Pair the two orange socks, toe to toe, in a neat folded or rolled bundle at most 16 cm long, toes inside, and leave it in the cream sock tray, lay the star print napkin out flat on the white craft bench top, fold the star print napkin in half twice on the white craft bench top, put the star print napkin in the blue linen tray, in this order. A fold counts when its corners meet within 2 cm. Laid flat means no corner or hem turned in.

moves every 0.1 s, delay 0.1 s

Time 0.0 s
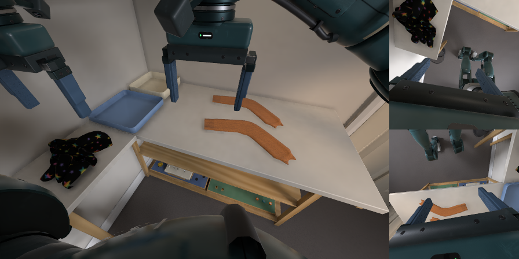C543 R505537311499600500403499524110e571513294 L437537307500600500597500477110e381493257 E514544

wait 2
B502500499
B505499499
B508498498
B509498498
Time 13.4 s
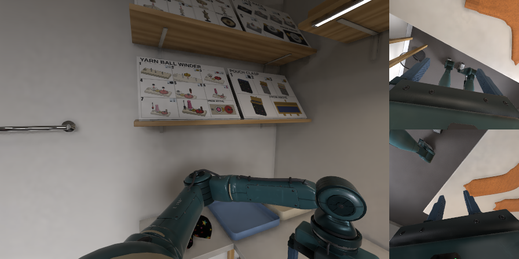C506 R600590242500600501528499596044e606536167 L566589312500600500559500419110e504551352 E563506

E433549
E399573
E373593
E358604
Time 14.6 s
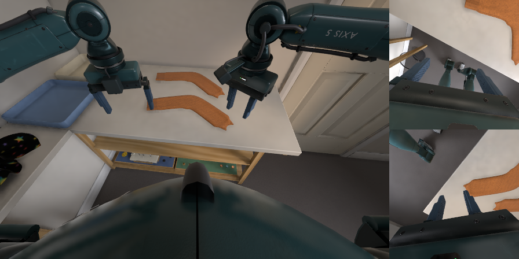C551 R531572328499600500428499569044e600518300 L453571330500600499599500515110e389533294 E500551

hold
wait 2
B503501499
B511503497
B524505493
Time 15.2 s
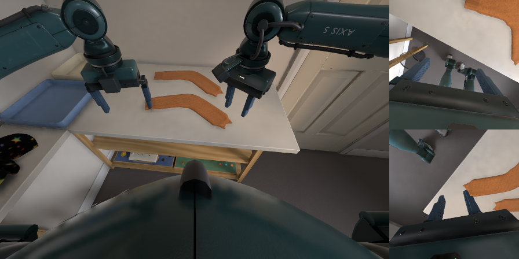C551 R530571329499600501427499568044e600518301 L452571330500600500599500516110e389533293 E500552

B538507490
B550509487
B557511485
B561512483
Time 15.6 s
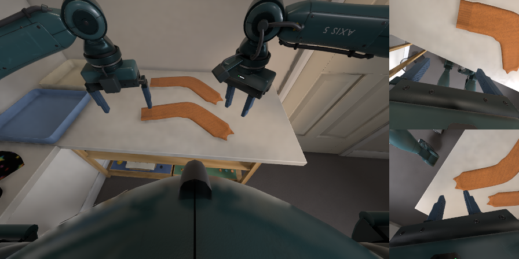C551 R530572328499600501427499568044e600518298 L452571330500600500599500516110e389533290 E500552

B562512483
B559511484
B552510486
B542508488
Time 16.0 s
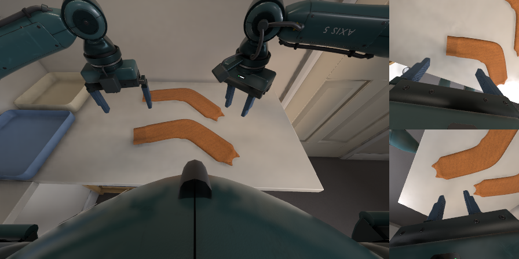C552 R530572328499600500427499568044e600518298 L452571330500600499599500516110e389533289 E500552

B530506492
B517504495
hold
L500499498
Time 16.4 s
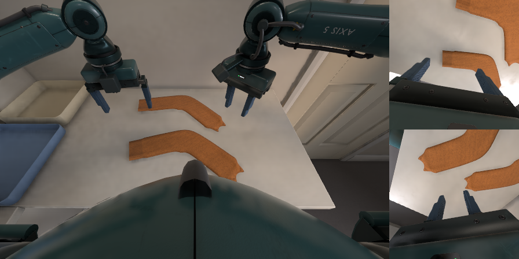C552 R530572328499600500427500568044e600518300 L452571330500600499599500516110e389533292 E500552

hold
hold
hold
hold
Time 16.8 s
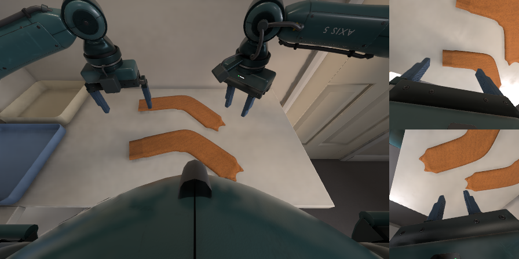C551 R530572328499600500427499568044e600518301 L452571330500600499599500516110e389533293 E500552

R496506507500501500503 L497504514500500500460
R492512515 L494508529500500500460
R490515519500501500495 L494511536500500500460
R490515519500502500500 L494511536500499500460
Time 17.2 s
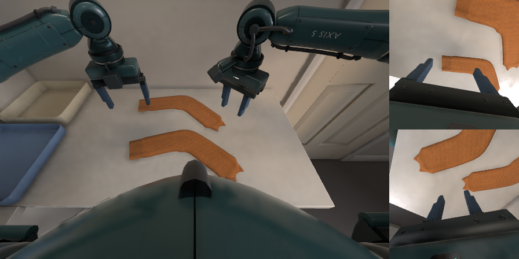C551 R528575332499600500428499569047e598519302 L451573338500600499599500516093e390534294 E500552

R491517518 L494513536501499500460
R491519517500501500500 L493516535501500500462
R491520516500502500500 L493519535
R492520515 L494519534
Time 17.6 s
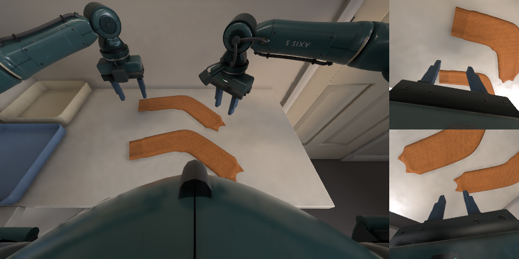C551 R524582340500600500429500571042e592523306 L448580353500600499599500516057e396536299 E500552

R493521513501501500500 L495520533501499501500
R495521512501501500500 L496521531e518503511
R495522510 L497524528
R496523509500501500500 L496526527
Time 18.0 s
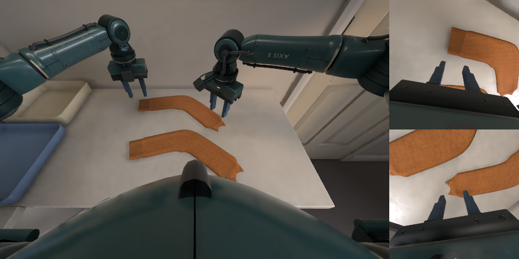C551 R521591346500600500431500572042e587528309 L446588366499600499598501517042e403538304 E500552

R496523507500501500500 L496529524
R497521506 L497527520
R498513503500501500500 L499517512
hold
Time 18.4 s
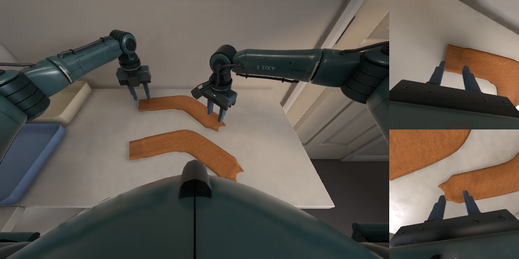C551 R520601348500600500432500573042e583533310 L444600376499600499599501517042e412543308 E500552

L500500500
R500500500
hold
hold
R500504500 L500505500
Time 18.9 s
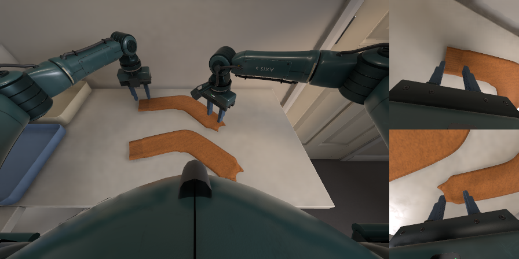C551 R520601349500600500432500573042e583534311 L444600376499600500599501517042e412543308 E500552

R500509500 L500510499
R499511499 L501512499
R499510499 L501511500
R499510499 L501511500
